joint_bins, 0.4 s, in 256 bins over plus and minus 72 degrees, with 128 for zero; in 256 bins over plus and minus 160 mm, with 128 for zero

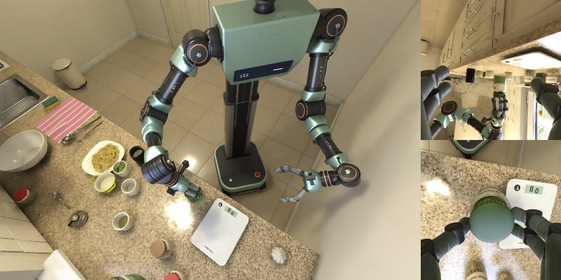R joints 11 45 104 -118 105 140, 456 -371 1076, 4 26 -97, 57 79 23, 46, tips 0 -32 145, 12 32 146, -12 31 146. L joints 23 -4 72 -124 104 0, 489 6 1024, -22 -84 -50, 97 -23 -4, 104, tips 0 61 146, 12 -60 147, -12 -60 147. Torso joints 880. Camera 712 -279 1815, -54 4 -84, 18 98 -8

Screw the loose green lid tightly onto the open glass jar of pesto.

120 152 119 140 116 136 64 128 128 128 128 128 128 128 128 128 128 128 128 128 128 128 210 128 128 128 128 128 128 128 128 128 128
